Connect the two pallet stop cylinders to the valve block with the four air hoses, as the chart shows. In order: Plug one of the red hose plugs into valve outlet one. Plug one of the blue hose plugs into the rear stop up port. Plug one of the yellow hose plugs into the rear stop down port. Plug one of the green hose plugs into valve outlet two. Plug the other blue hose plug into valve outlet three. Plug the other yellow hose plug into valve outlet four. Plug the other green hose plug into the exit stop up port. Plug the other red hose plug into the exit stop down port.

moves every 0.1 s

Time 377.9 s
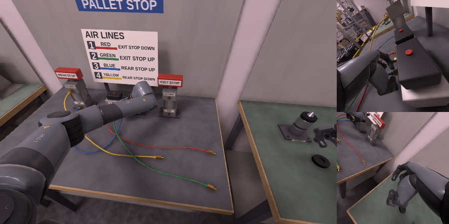C544 R607585304499600501478499598015t517524608i526568609m506544575r487540567e604605225 L439641396489598515598508516009t517471607i526435609m506456567r487458560e426577317 E514544

Lt501498501i500503500m500500508r500502507
Lt501496501i500505500
Lt500496500m500500503
Li500505500
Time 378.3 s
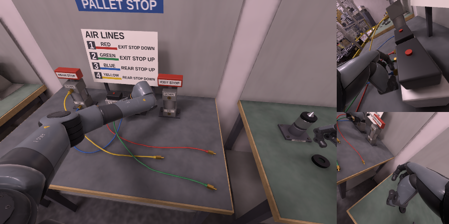C544 R607585304500600501478499598015t517524608i526568609m506544575r487540567e604605225 L439641396489598515598508516004t518468608i525439609m506456575r487460566e426577317 E514544

Li500505500
Lt500499500i499505500
Lt500498500i500501500
Lt500497500i500499500
Lt501498499i500504498
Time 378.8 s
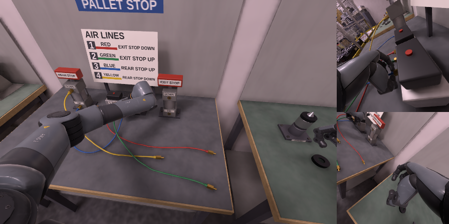C544 R607585304500600501478499598015t517524608i526568609m506544575r487540567e604605225 L439641396489598515598508516001t517467608i525442609m506456575r487460567e427577317 E514544

Lt501493496i499510495m500500497r500500498
Lt502488493i499515491r500500497
Lt502487493i499514491m500500497
Lt502486494i499515491m500500497r500500497
